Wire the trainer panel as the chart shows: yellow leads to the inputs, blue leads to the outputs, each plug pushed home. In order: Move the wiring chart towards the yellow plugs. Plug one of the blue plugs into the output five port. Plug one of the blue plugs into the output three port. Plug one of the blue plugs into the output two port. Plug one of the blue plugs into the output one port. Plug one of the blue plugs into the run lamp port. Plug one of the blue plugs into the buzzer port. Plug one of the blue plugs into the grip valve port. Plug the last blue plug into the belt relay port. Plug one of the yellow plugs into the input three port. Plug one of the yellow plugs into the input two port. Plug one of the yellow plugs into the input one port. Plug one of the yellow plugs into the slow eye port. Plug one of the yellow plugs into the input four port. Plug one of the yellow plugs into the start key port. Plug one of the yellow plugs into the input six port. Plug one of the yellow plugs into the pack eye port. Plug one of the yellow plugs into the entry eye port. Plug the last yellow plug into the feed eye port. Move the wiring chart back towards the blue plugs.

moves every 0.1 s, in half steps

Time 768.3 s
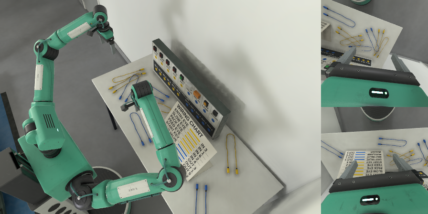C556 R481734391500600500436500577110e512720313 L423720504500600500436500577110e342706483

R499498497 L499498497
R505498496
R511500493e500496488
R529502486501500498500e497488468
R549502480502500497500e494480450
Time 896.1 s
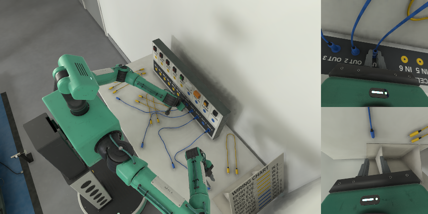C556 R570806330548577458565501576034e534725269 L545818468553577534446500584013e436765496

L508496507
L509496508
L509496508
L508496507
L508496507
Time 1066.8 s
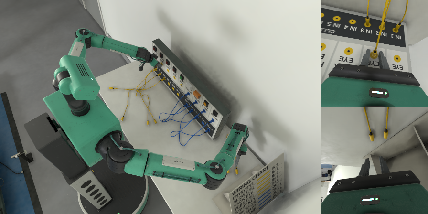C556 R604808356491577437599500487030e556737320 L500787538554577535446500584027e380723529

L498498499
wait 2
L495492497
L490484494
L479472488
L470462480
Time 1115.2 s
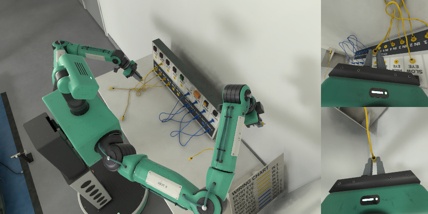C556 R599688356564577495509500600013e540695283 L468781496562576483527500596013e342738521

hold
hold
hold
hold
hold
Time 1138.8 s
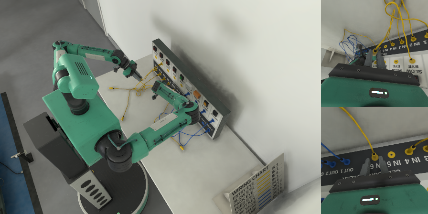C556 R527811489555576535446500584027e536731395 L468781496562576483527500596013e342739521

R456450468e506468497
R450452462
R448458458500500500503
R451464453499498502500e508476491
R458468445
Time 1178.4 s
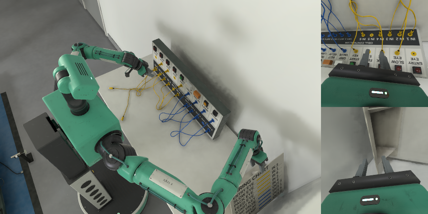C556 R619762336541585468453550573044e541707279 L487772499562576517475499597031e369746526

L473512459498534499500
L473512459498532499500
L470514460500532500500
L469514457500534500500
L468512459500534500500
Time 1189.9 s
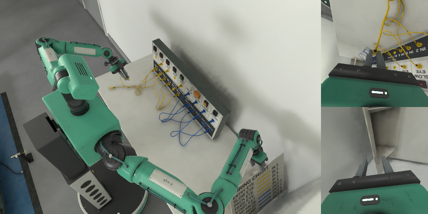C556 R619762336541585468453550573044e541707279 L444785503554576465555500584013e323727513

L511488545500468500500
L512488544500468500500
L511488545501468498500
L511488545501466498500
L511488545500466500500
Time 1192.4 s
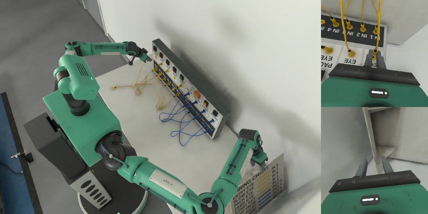C556 R619762336541585468453550573044e541708279 L483786550554577534447500585013e359744525

hold
L499498502
hold
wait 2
L500498500
L502498504
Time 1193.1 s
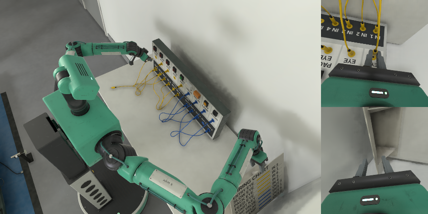C556 R619762336541585468453550573044e541708279 L483786551554576535447500585013e360744525

L503498506
L505498507
L506498506
L506498506
L506498506
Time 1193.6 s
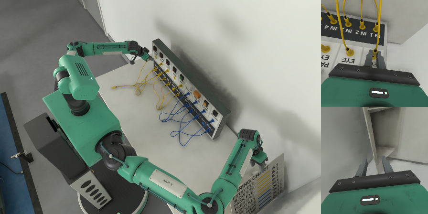C556 R619762336541585468453550573044e541708279 L485786553554577534447500585013e362744525

L508498507
L507500504
L503500502
L502498501
L501498503
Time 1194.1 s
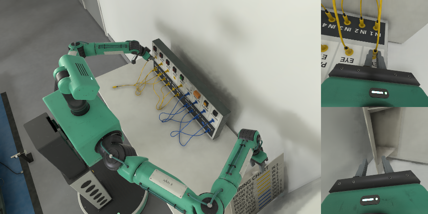C556 R619762336541585468453550573044e541708279 L487786554554576535447500585013e364745526

L501498503
L502498501
L503498502
L503498502
L501498503
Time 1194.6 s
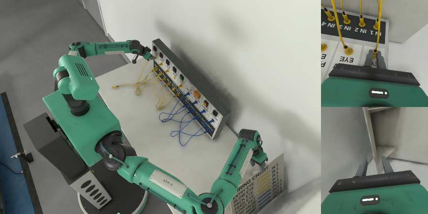C556 R619762336541585468453550573044e541708279 L488786554554577534447500585013e365745526

L502498504
L502498504
L504498505
L504498505
L504498505
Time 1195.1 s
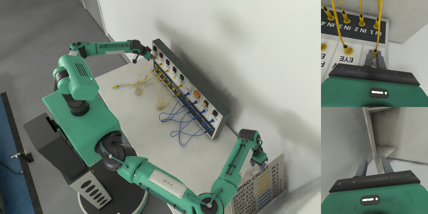C556 R619762336541585468453550573044e541708279 L489786555554577534447500585013e366745526

L506498506
L508498507
L508498507
L508498507
L508498507
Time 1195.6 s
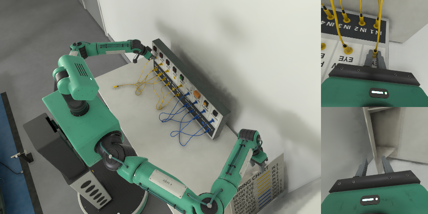C556 R619762336541585468453550573044e541708279 L490786555554577534447500585013e367745526

L508498507
L508498507
L509498508e512496500
hold
L511498509
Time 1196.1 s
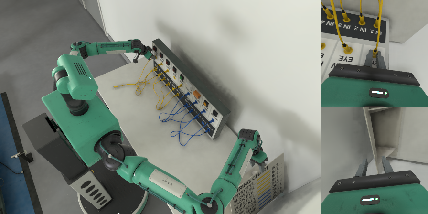C556 R619761336541585468453550573044e541707280 L490786555553578534447500585013e368744526

L500500500500500500500
L499500502501500498500
R499496502
R497494498 L502500501
hold
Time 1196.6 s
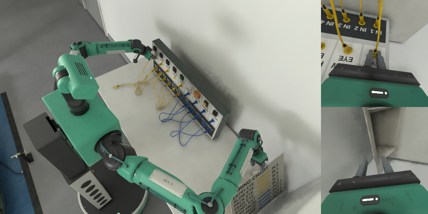C556 R619762336541585468453550573044e541707279 L490786555554577534447500585013e368744526

hold
L500498500502500497500
L498498499
L497498498
L497498498500500500500
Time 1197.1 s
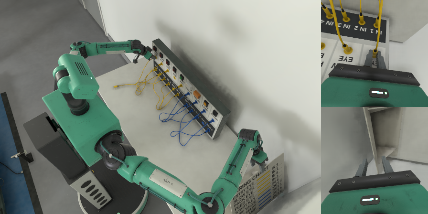C556 R619762336541585468453550573044e541707279 L490786555554576535447500584013e367745526

hold
hold
hold
L497498498500500500514
hold
hold
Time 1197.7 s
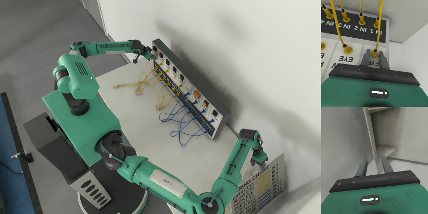C556 R619762336541585468453550573044e541707279 L490786555554576535446499584027e367745526

hold
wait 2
L494492499
L487482495
L476470489
L465462484
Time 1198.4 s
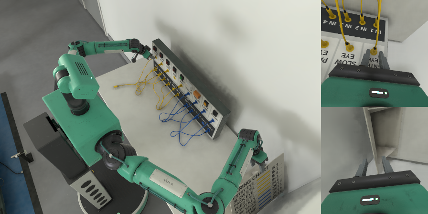C556 R619762336541585468453550573044e541707279 L487782554554576535446499584027e365743526

L449460480
L436464479500500500504
L424474479
L416482482
L413486482
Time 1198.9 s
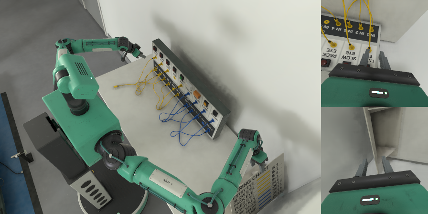C556 R619762336541585468453550573044e541707279 L468775549554576535446499584031e348737523

L413486482
L414486481
L414486481
L422488483
L437492485
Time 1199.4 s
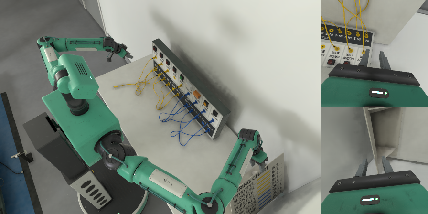C556 R619761336541585468453550573044e541707279 L447772544554576535446499584031e326727515

L458494489
L473496494
L488498497
hold
hold
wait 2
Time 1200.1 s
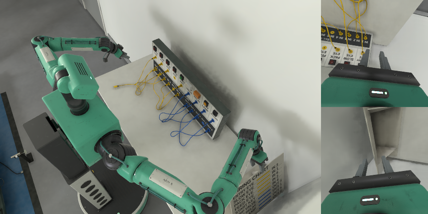C556 R619762336541585468453550573044e541707279 L442771543554576535446499584031e320723512

L503496502504502498500
L510492506507504495500
L522488510512508491500
L531482514517512487500
L540478514522514482500
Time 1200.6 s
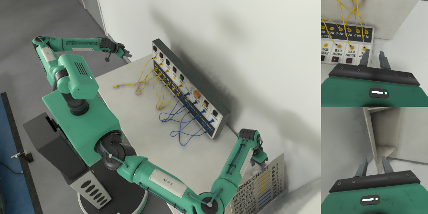C556 R619762336541585468453550573044e541707279 L448769545562568538452494588031e321724512

L550472513525518480500e516504512
L557466510531524479500
L563460502535530476500
L566462490537536475500e522512515
L569456477543540474500
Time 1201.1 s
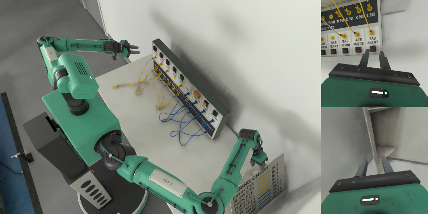C556 R619762336541585468453550573044e541707279 L465760546584541536473474593031e326726515

L568456458547546474500e528508516
L563466439548554477500
L557474422549560480500
L548490405551564483500
L532506392552570486500e538504518
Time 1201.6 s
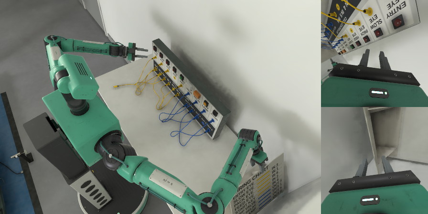C556 R619762336541585468453550573044e541707279 L481753527599515498512436576031e334728519

L515526382551574492500
L494552379551578499500
L473568383551582504500
L452590396550582510500
L433604413547582518500
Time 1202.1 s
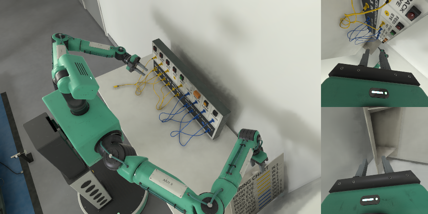C556 R619762336541585468453550573044e541707279 L475771497575532442549415516031e344727523

L412610436546582524500
L398612464545578530500
L388606491543574534500
L384594516541570537500
L381580538541564542500
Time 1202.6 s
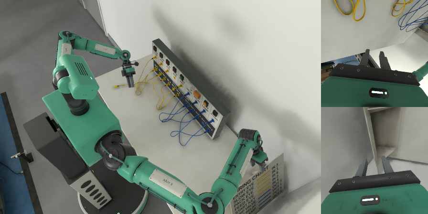C556 R619762336541585468453550573044e541707279 L448799493512571431559439447031e353725526

L387562555538558543500
L396544565535552543500
L408528572533544542500
L420514571531538539500
L432502567527532534500
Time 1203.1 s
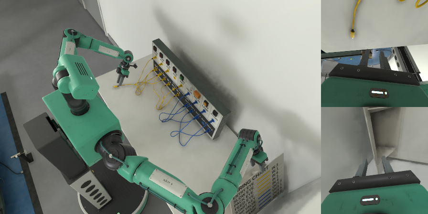C556 R619762336541585468453550573044e541707279 L423808511459582460544479412031e360723528

L443494559523526532500
L456490548519520527500
L469490538514514520500
L478492526511508513500
L488494514508504507500
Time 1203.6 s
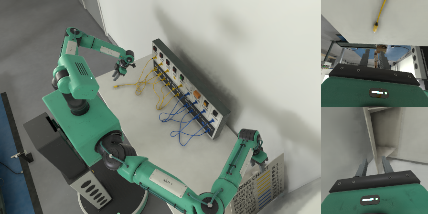C556 R619762336541585468453550573044e541707279 L414806521440577478533499406031e364721529

hold
hold
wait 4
L497498501
hold
L497502501500502500500
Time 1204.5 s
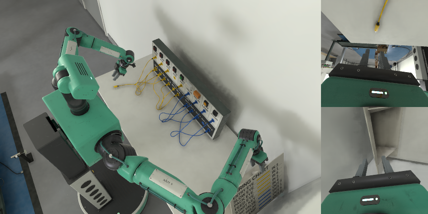C556 R619762336541585468453550573044e541707279 L414806522439577479533500405031e364720529

L498510499
L498520499
L498532499500502500500
L497544501500504500503
L496550502500506500500
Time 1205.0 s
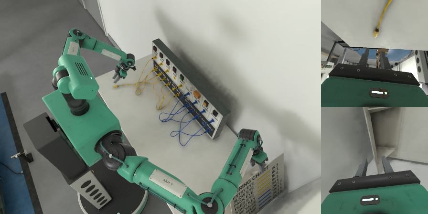C556 R619762336541585468453550573044e541707279 L414814522438576481530500405034e367723529

L496552502500506500495
L496552502498506499500
L496550502
L497546501501504498500
L498538499
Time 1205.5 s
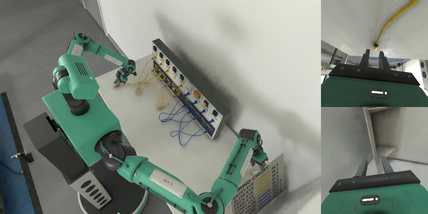C556 R619762336541585468453550573044e541707279 L413827522438576483526500403029e372730529

L498524499
L498512499500500500500
L498504499
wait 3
L498500499
L498502499
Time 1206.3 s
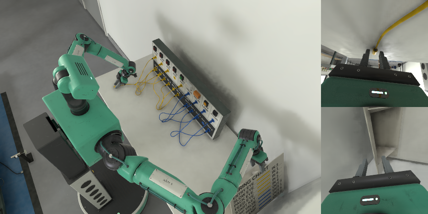C556 R619762336541585468453550573044e541707279 L413830522438576483526500403029e373732529

hold
L498502499
L498502499
L498502499
L497502501
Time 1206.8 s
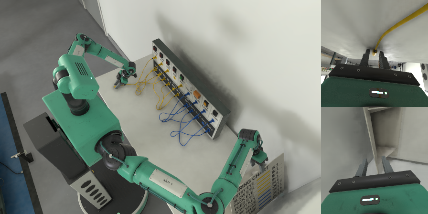C556 R619762336541585468453550573044e541707279 L413831522438576483526500403029e373732529

L497502501
L497504501
L498498499
hold
L497500501
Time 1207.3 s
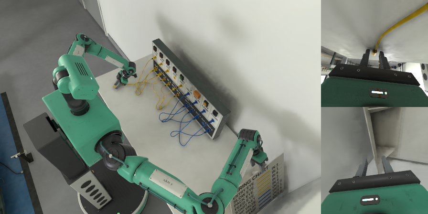C556 R619762336541585468453550573044e541707279 L413831522437576483526500403029e374732529

hold
hold
hold
L496498500500500500494
hold
hold
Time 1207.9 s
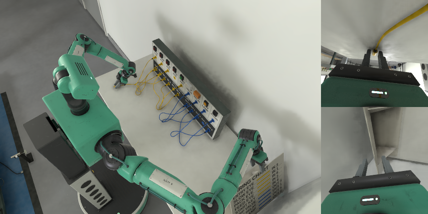C556 R619762336541585468453550573044e541707279 L413831522437576483526500403023e373732529

hold
L498498499500500500477
hold
hold
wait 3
L501492498
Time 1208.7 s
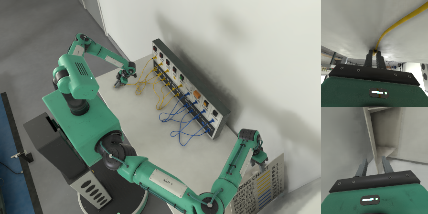C556 R619762336541585468453550573044e541707279 L413831522437576483526500403013e373732529

L501484498
L499472497
L497458498
L497440498500504500500
L498428496500510500500
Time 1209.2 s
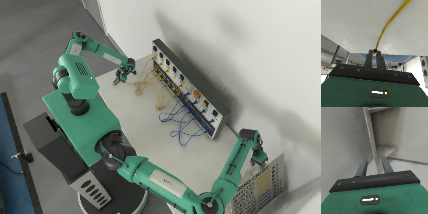C556 R619762336541585468453550573044e541707279 L413820522437576485523500403013e370728529

L498424492500514500500
L495424488500518500500
L496426486500522500500
L497430485500524500500e493468500
L502438485500528500500
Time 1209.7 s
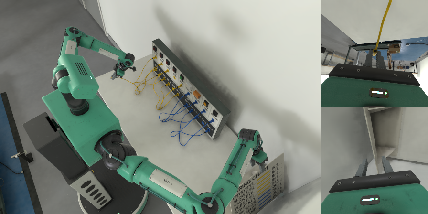C556 R619761336541585468453550573044e541707279 L413800519436577497504500400013e364720529

L508448486500530500500
L512462486499530502500
L517470487499530502500
L520476486500532500500
L521480484500532500500
